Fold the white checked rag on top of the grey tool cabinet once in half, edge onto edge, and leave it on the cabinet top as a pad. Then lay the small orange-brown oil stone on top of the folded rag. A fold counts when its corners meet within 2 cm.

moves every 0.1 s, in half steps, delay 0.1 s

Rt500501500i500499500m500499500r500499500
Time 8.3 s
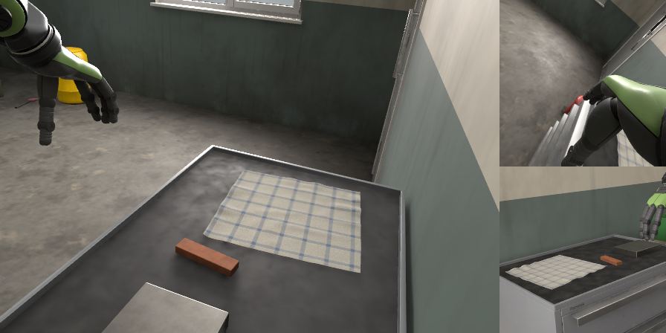C527 R435558395500600500536500593096t515488623i521606624m504606625r487607622e457449344

R504498498502502500500t500504501i500498501
R514498495506506498500t500509502i500495501m500497500r500496500
R525496490508512495500t500502501i500498501m500496500
R535496485512516495500t500501500i500498500m500499500r500499500
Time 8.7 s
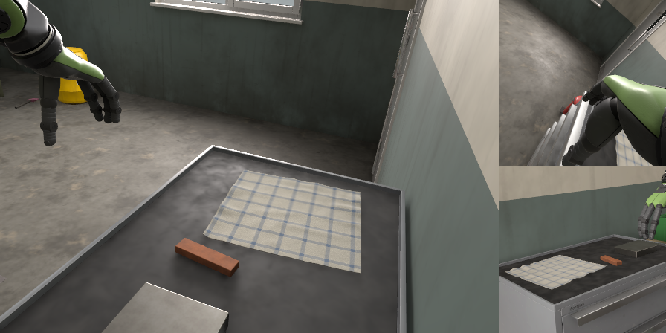C527 R437557395501600502538497592094t515494624i521602625m504604625r488604622e458450341

R539494483514518495500t500501500i500499500r500497500
R541494483515520493500t500508501i500495501m500499500r500494500
R541494483513520491500t500504500i500496500m500496500r500497500
R539494483513522491500t500503500i500495500m500495500r500496500
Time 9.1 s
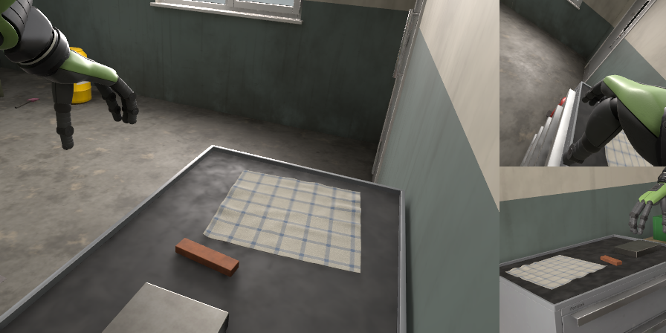C527 R445556392506599512550487586088t515497625i521599626m504603625r488599622e461459323

R539494485511522491500t500502499m500495500r500496500
R539494485511522491500i500497500m500495500
R539494487509524489500t500504500i500496500m500495500r500495500e478582427
R537496487509526489500t500504500i500496500m500495500r500495500e473586436
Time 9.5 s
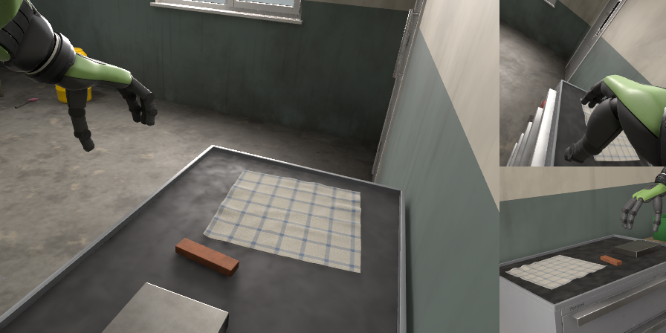C527 R454555389515597518562477575080t515500624i521594626m504596625r488595622e459474305

R537496489507526489500t500505500i500496500m500495500r500495500e470588450
R539494491505526490500t500504500i500496500m500495500r500495500e464592457
R539494491503528490500t500505500i500496500m500495500r500495500
R540494493501530492500t500504500i500496500m500495500r500496500
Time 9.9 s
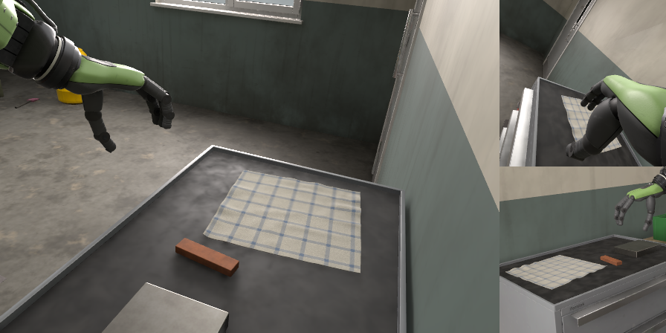C527 R462554386525595518573469561069t515505624i521589626m504590625r488588622e453491294

R544494493497532492500t500505500i500496500m500495500r500496500
R548492494496534494500t500504500i500496500m500495500r500496500
R550492496494536496500t500504500i500496500m500495500r500496500
R550490496490538499500t500505500m500499500r500496500
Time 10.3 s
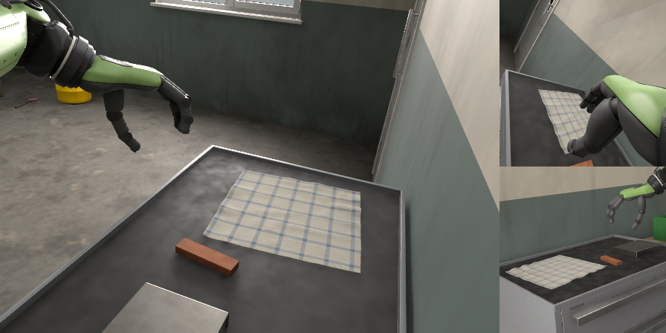C527 R471553384533594510584467543058t515511624i521584626m504584625r488583622e445511294

R548490494488536503500t501517498i500491499m500495499r500496500
R548492492486534505500t500503500i500496500m500496500
R549492490487534507500t500501500i500496500m500495500r500497500
R551492490487534509500t499498500m500501500r500496500
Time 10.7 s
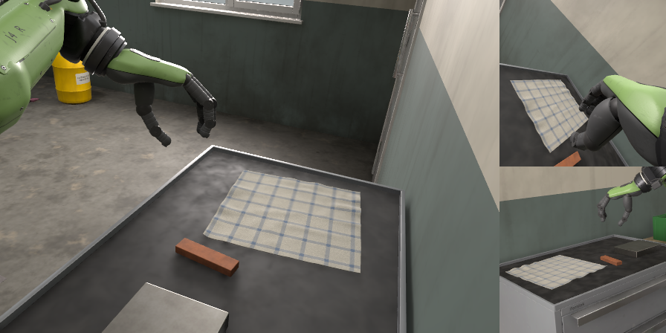C527 R481552383530595493593472523043t516520624i521577625m504579625r488579622e440524305

R549492490485532511500t500509499i500494500m500499500
R547492490485532515500t500503500i500498500m500499500r500496500
R547492488487530515500t501513498i500492499m500494500
R547492488487530517500t500498501i500498500m500497500r500497500
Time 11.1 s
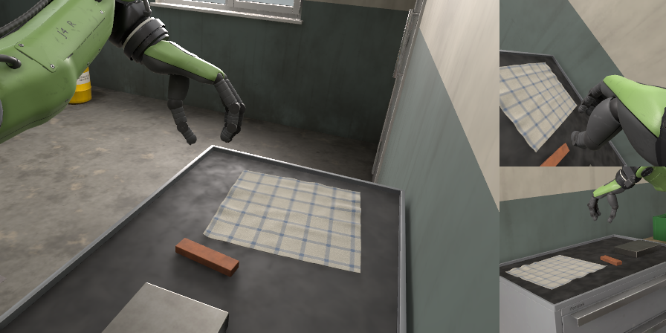C527 R490551381517596478599483502037t515524624i521574625m504578625r488575622e441528319

R539492487489526517500m500495500
R529494488493520515500t500499501i500499500m500499500
R517496491497512508500t500498500i500501500m500497500
R508498493498504502500
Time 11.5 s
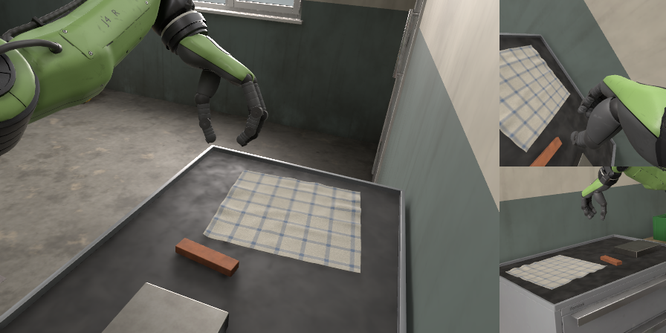C527 R497550378501595470599494486032t515524624i521570625m504573625r488572622e443526330

R500498498i500501500
R498498498
hold
R500504500
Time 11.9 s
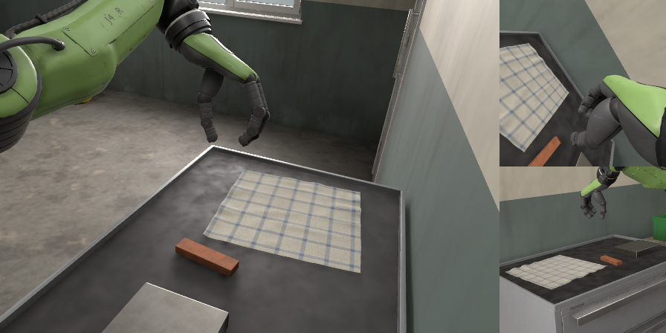C527 R498550378501595469599494486034t515523624i521571625m504571625r488572622e444525331

R500514500e500514500
R500528500e500530502
R500542500e500542502
R500550502e498546500
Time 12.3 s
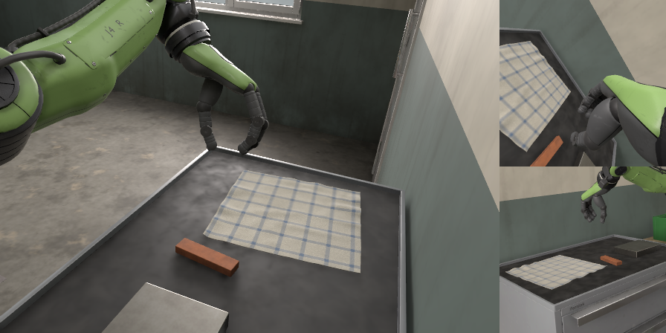C527 R498554378501595469599494486034t515523624i521571625m504571625r488572622e443528330

R500556500e498548498
R498552500e498548498
R498546500e500546500
R498544502e500546502
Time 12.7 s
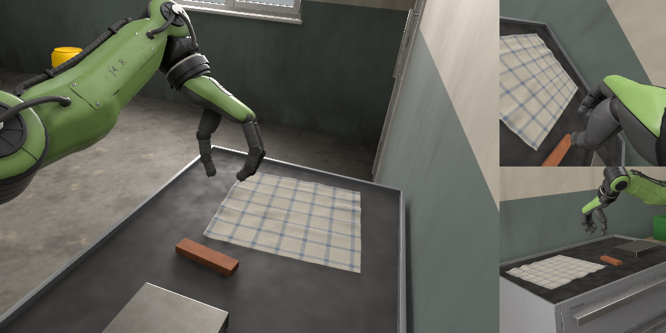C527 R498564378501595469599494486034t515523624i521571625m504571625r488572622e443538330

R500546502e500546502
R500546500e500546500
R500544500e500544500
R500542500e500542500
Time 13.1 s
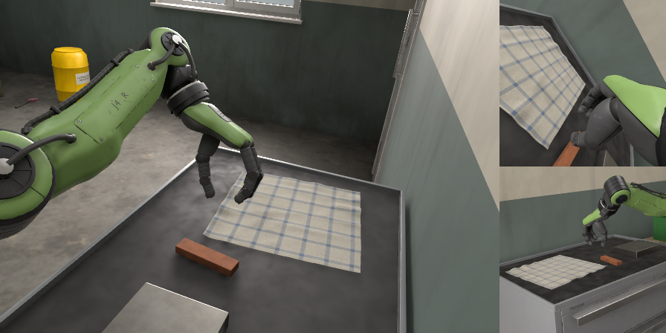C527 R498575378501595470599495486034t515523624i521571625m504571625r488572622e443548330

R500542500e500542502
R500538500e502542502
R500528500e504536504
hold
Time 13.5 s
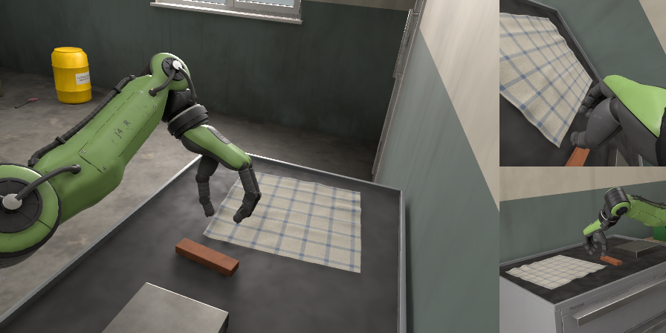C527 R498583378501595469599494486034t515523624i521571625m504571625r488572622e443557330

R498502500
hold
hold
hold
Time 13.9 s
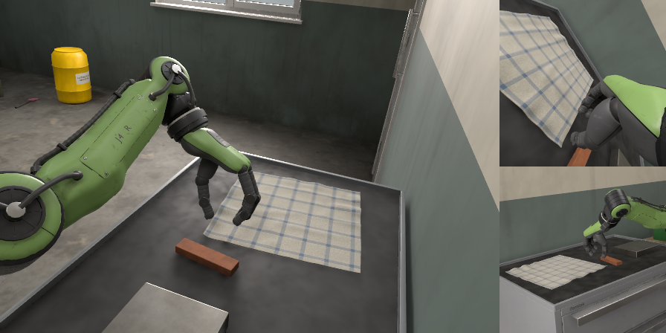C527 R498584378501595469599494486034t515523624i521571625m504571625r488572622e444559330

R500508500
R500516500502502500500
R502524500
R502528500502504500500
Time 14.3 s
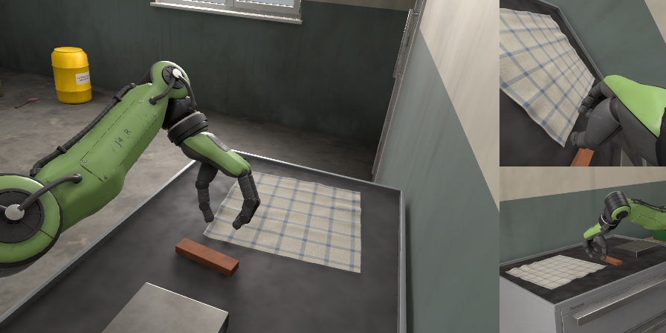C527 R498585378501595470599494485034t515523624i521571625m504571625r488572622e443560330

R502530500504504500500
R502530502
R500526500502502500500
R500520500
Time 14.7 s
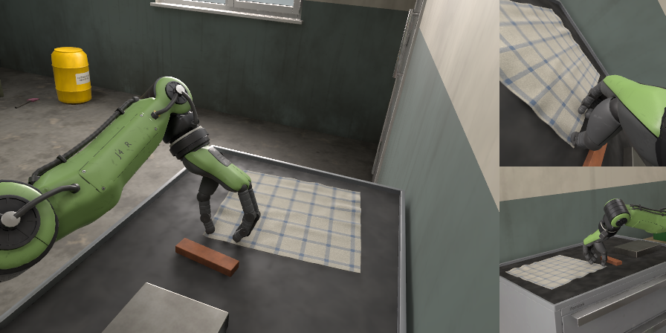C527 R498591378500596472598495483034t515523624i521571625m504571625r488572622e442561330

hold
Rt502498501
hold
hold
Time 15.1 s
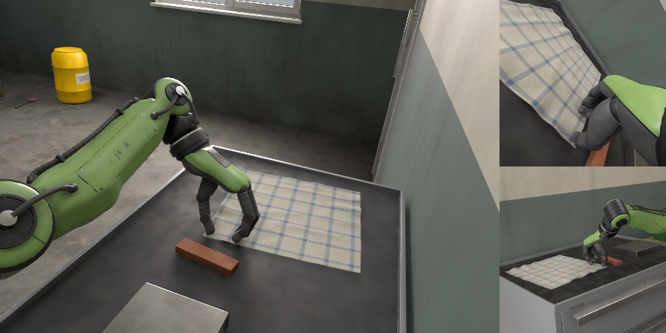C527 R498592378500596473598495482033t513524623i520571625m504571625r488572622e442562330

R502514496t503501501i501497500m500497500r500497500
R506512496498500500500t503511498i500494499m500497499r500495500
R508512495t505527492i500485496m500492498r500495500
R510512495t507542482i499477492m500489496r500496500
R508510493t505533483i500477492m500489496r500496500
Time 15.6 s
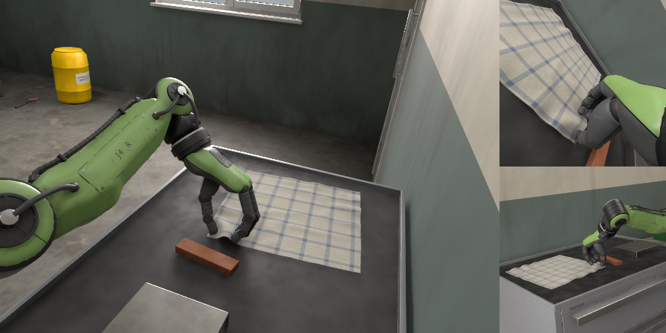C527 R499592378500596473598495482019t515533622i520567624m504568624r488568622e442561331

R504506496t503519490i500484495m500491498r500495500
R506506496t503519490i500483495m500493499r500495500
R508508497t503520490i499482494m500494499r500496500
R510508497t503522488i498481493m501493498r500496500
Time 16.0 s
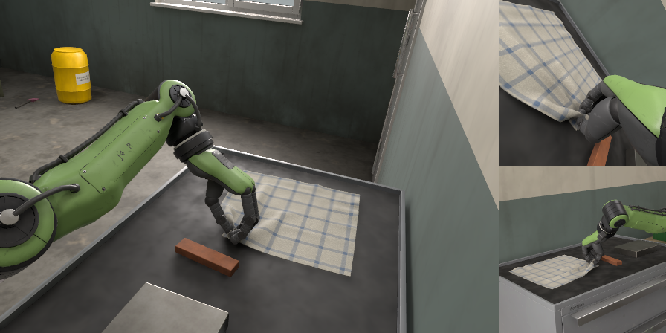C527 R500592378500596473598495482000t517547618i521559623m504558622r488562622e442561330

Rt503524487i498480492m501493498r500495500
R506510498498502502500t503524486i499479491m501493498
R506506500t504525486i500478491r500497500
R515496507500502502500t504525485i499477490m500492496r500498500
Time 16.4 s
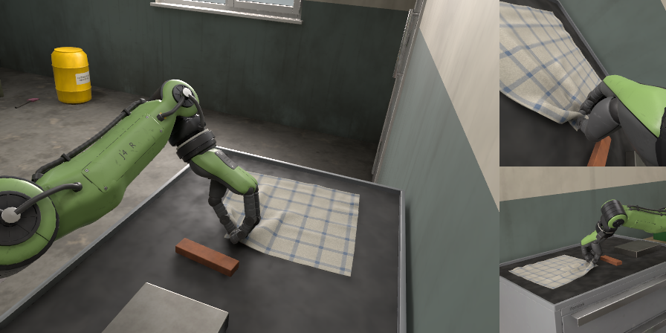C527 R501592377500596472598495482000t517548619i521559624m505556623r488557622e442561330

R525482518502502504500t503525485r500498500
R537458531506504506500t503525485i493478490m500491496r500497500
R545436537509504507500t503519490i496480492m500494498
R551430540511500509500t502512495i497484494m500495499
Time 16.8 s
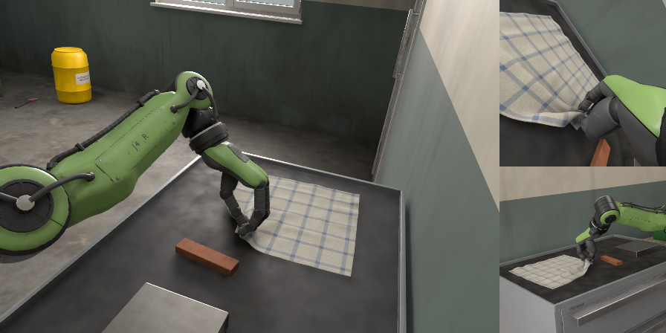C527 R506588381497597475598498480000t516550618i523559625m504555623r488554622e444558336

R556442544513496509500t501506498i498487496m500497499r500499500
R564468549520496502500t503510496i500484494m501495498r500499500
R566490551526498496500t503514493i498481493m501494497
R556506544524500494500t503519490i497479491m501492496r500499500
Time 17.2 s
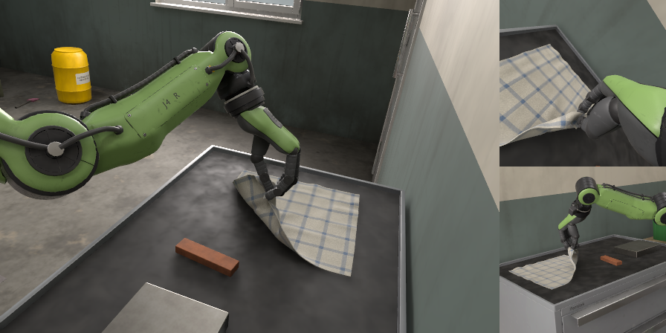C527 R515577389491598482598505481000t516549619i522559626m503555624r488553622e448547349

R539510531518500495500t504522487i497477490m501491496
R522508518510500497500t505526484i498474488m501490495
Rt505525485
R502500502502500498500t503518490i497479491m501492496r500499500
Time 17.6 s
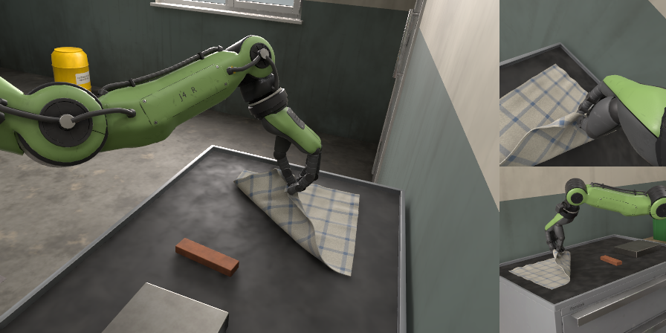C527 R526578397493600497598506482000t516550620i523559626m504555625r488552622e449541355

Rt502511495i497483494m501494497
Rt501507497i497485495m501495498
hold
Rt501509497r500499500
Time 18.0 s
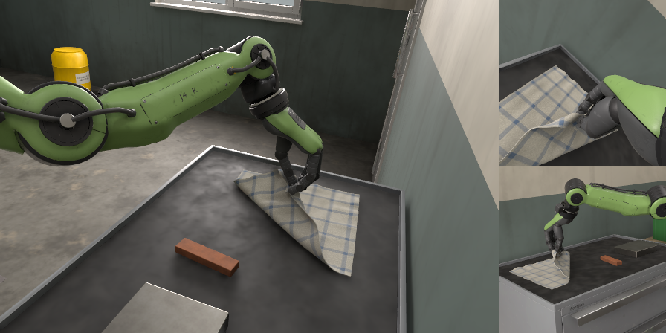C527 R526578398494600498598505482000t516549620i522559626m504554625r488551622e449542355

hold
hold
Ri499483494m501494497
Rr500499500
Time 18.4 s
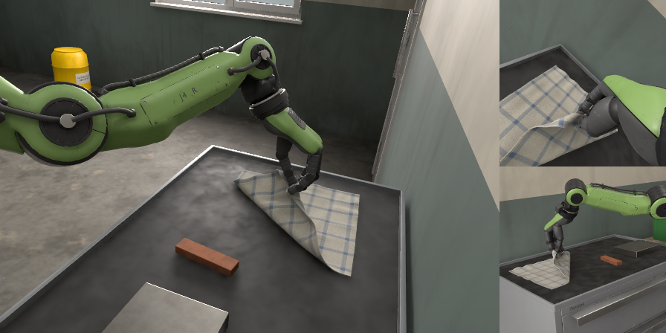C527 R526578398494600498598505482000t516550621i522560627m504555625r488550622e449542355

Rt501509496i498483494
hold
hold
hold
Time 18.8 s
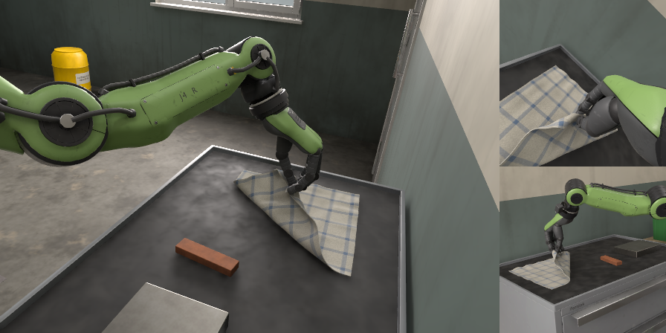C527 R526578398494600498598505482000t516549621i522560627m504554626r488549622e449542355

R498500500
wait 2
R506504506500494498500
R515510511500486494500
R522516518499476488500
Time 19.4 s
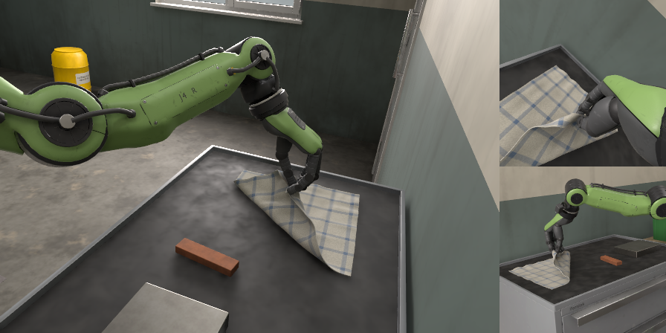C527 R527579398495600498598505483000t516549621i522560627m504554626r488549622e449542355

R528520526501470482500
R531522534500468480500
R529522540503468482500t502514493i498481492m500492496
R528524552505468486500t503518490i498478491m500491495
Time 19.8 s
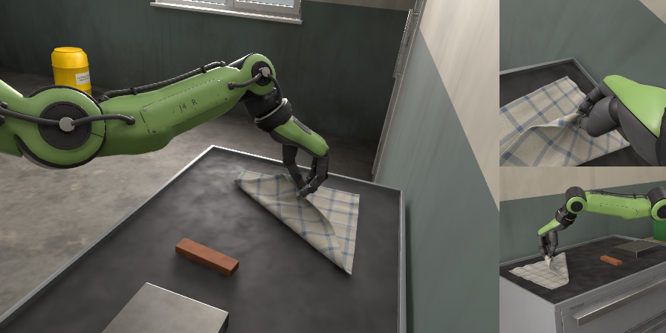C527 R533583403506600497600494503000t516549621i522560627m504554626r488549622e448543356

R527524560507468487500t503522488i497476490m501490495
R518518553507474489500t503525485i495474488m502489494
R511510537505482492500t504528482i492475488m502489494
R505504518t504529480i493473486m501488493
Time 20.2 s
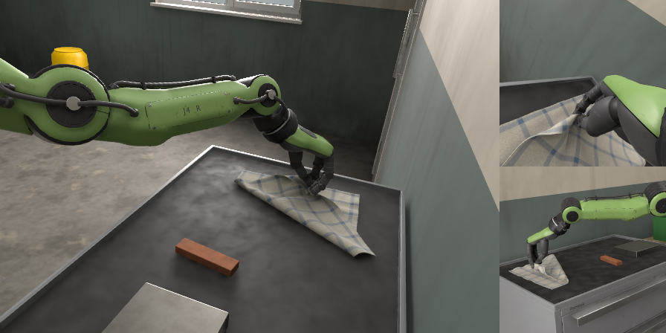C527 R538587414515599503596485524000t517551620i526557626m504553625r488549622e447537363

R502500506t504523486i495476489m500490495
Rt503517491i496479491m500492496
Rt502510495i497483493m501494497
Rt502508497i498484494m501495498r500499500
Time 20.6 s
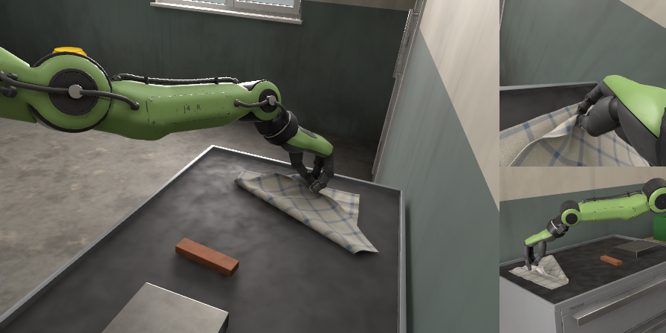C527 R539588416516599505595483527000t515551620i522558627m503553625r488549622e447535365

hold
Rt502509496
Ri497483494m501494497
R498500502498498498500
R493500509496494496500
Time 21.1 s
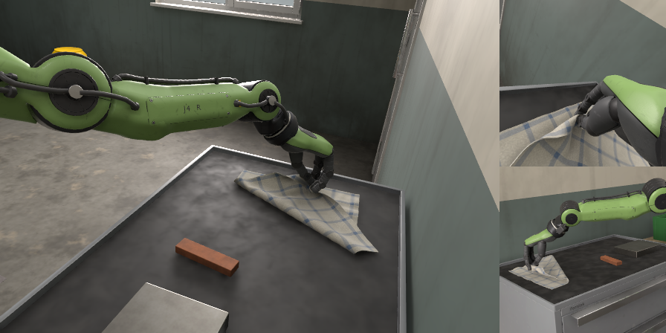C527 R539588416516599505595483527000t516551621i523559627m503553626r488548622e447535365

R483502515492488495500
R472504522485482493500
R464504525483478491500
R464504525481476491500
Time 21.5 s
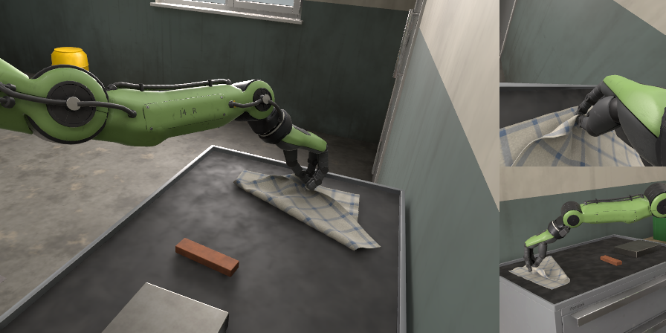C527 R536588419520598501592481536000t515550621i523559627m503553625r488548622e446540364

R467502519479476492500
R469500516479476494500
R471502514480478496500
R477500512484482497500
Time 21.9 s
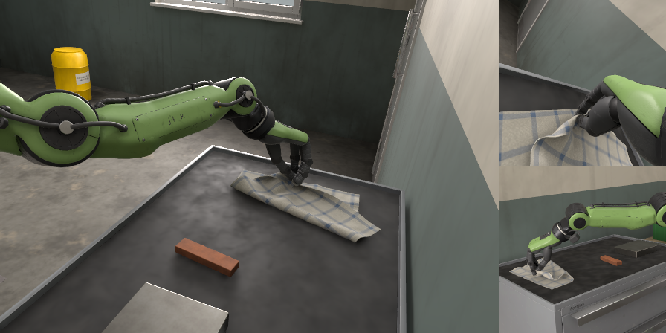C527 R529589422526596491583483553000t515550621i523559627m503553625r488548622e443547363

R485500507490488497500
hold
R498500500
hold
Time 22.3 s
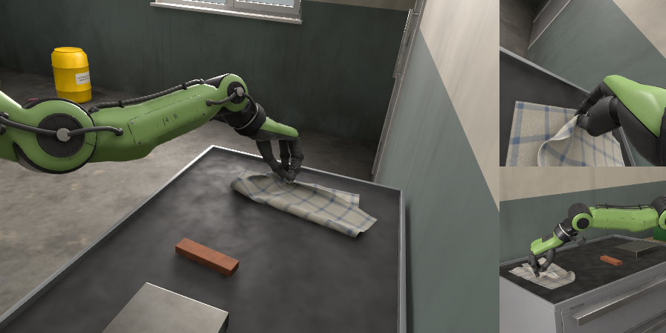C527 R526589424530594486577485562000t515550621i523559627m503553625r488548622e442549363

hold
R494500502494496500500
R486500505488490501500
R477500510480482502500
R471500514476478502500
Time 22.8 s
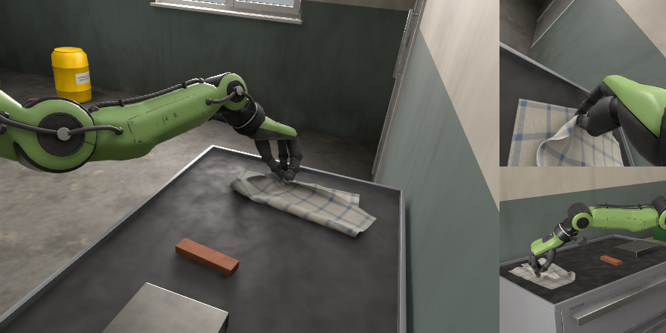C527 R525589424530594483575488565000t515550621i523559627m503553625r488548622e441549363

R467500515472476504500
R467500513472476506500
R473502510478480506500
R481502508484486503500
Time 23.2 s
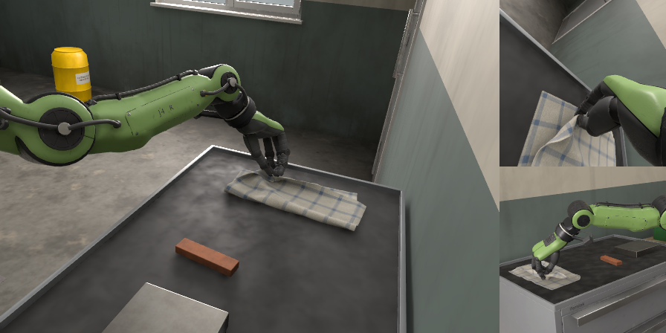C527 R519589426531591472565501576000t515550621i523559627m503553625r488548622e440548367

R490500505492492503500
hold
R498500500
R498500500500500500500
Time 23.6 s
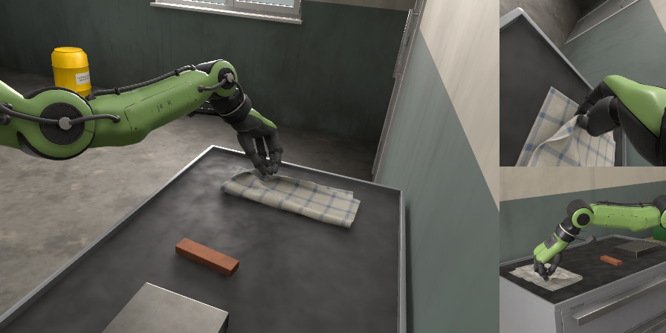C527 R516589427532589466557510581000t515550621i523559627m503553625r488548622e439547369

hold
hold
R500494500
R500488502498500502500
R498480504498500504500
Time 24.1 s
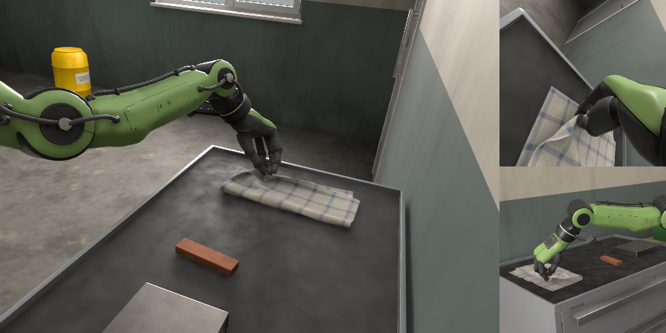C527 R516589427532589466557510581000t515550621i523559627m503553625r488548622e439547369

R492476507
R491478507
R492486505
R496494502
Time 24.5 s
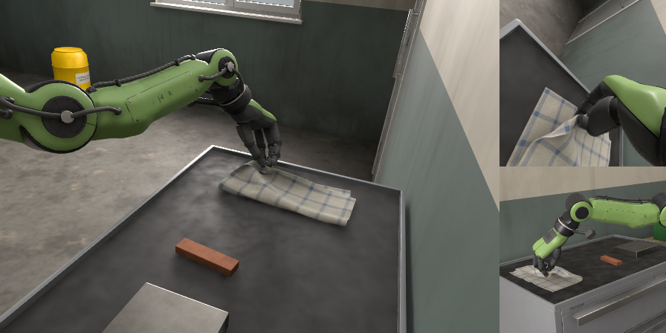C527 R515585428530589466557512581000t515550621i523559627m503553625r488548622e439545370

hold
hold
R494502498498500502500
R490504497
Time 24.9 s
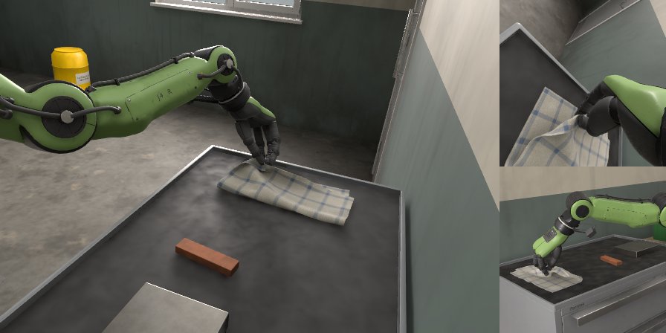C527 R514584428530589466557512581000t515550621i523559627m503553625r488548622e439545371

R484506495498500500500
R482508495498500500500
R482508495
R486506497
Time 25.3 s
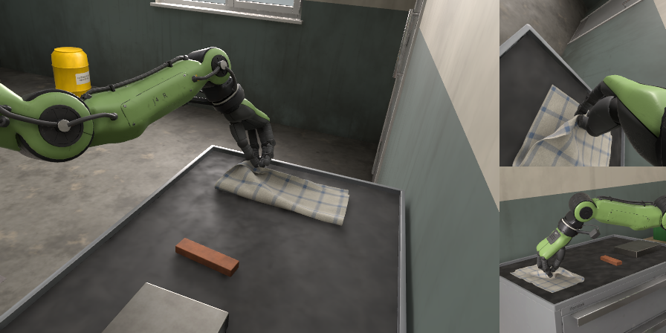C527 R511585427529589464557514581000t515550621i523559627m503553625r488548622e438548369

hold
hold
hold
R506498504502502500500
R513498509506504500500
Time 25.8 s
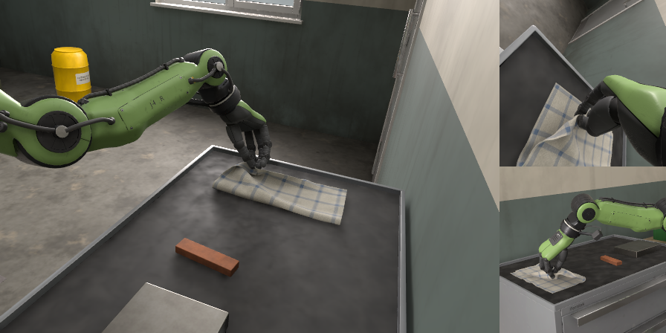C527 R509586427529589464557514581000t515550621i523559627m503553625r488548622e437550368

R521500514512506497500
R528500520516506497500
R530498522518508499500
R528498522518510501500
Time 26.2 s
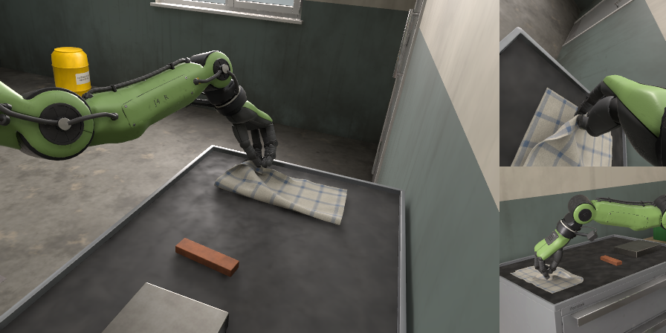C527 R514586430529591470560507579000t515550621i523559627m503553625r488548622e438547370

R523498518516510501500
R517498513514508499500
R509498507
hold
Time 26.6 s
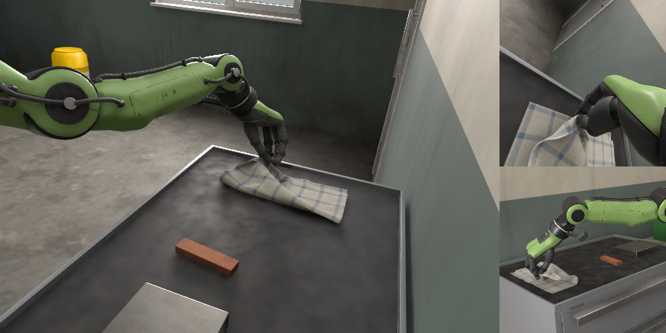C527 R518586434527594477565500576000t515550621i523559627m503553625r488548622e440541373

hold
hold
hold
R500500504502500502500
R503500508
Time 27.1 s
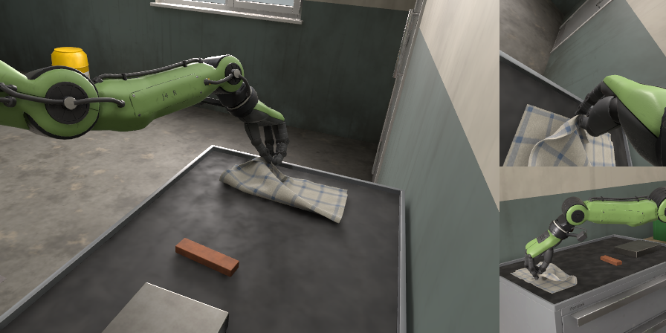C527 R519586434527594479566498575000t515550621i523559627m503553625r488548622e440541373

R503500514504500504500
R503500516504500504500
R501500516504500502500
R501500512504498502500
